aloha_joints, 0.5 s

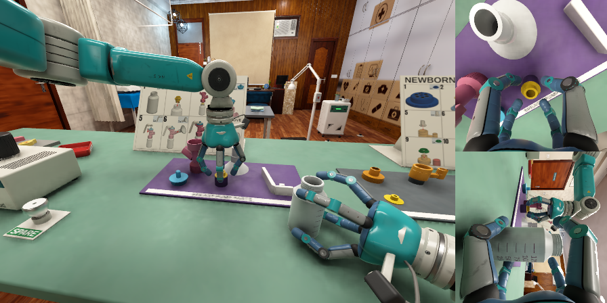R joints 25 12 -38 84 104 -38 -34, 436 79 53, 18 98 -5, 70 -9 70, 93, tips 0 -53 123, 52 0 123, 0 53 123, -52 0 123. L joints 58 60 -63 101 -103 83 -4, 459 293 38, 0 0 -100, 57 -82 0, 46, tips 0 29 123, 30 0 123, 0 -30 123, -29 0 123. Torso joints 454. Base. Head 36 23. Camera 152 54 257, 75 53 -39, 58 -81 0
[1.011, 1.044, -1.105, 1.760, -1.789, 1.450, -0.062, 0.36, 0.000, 0.029, 0.123, 0.030, 0.000, 0.123, 0.000, -0.030, 0.123, -0.029, 0.000, 0.123, 0.428, 0.211, -0.665, 1.470, 1.809, -0.655, -0.598, 0.73, 0.000, -0.053, 0.123, 0.052, 0.000, 0.123, 0.000, 0.053, 0.123, -0.052, 0.000, 0.123, 0.454, 0.000, 0.000, 0.000, 0.620, 0.401]

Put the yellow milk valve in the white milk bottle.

[1.011, 1.044, -1.105, 1.759, -1.789, 1.450, -0.063, 0.04, 0.000, 0.010, 0.123, 0.014, 0.000, 0.123, 0.000, -0.011, 0.123, -0.010, 0.000, 0.123, 0.429, 0.207, -0.664, 1.464, 1.810, -0.656, -0.603, 0.52, 0.000, -0.051, 0.123, 0.031, 0.000, 0.123, 0.000, 0.031, 0.123, -0.046, 0.000, 0.123, 0.454, 0.000, 0.000, 0.000, 0.618, 0.401]
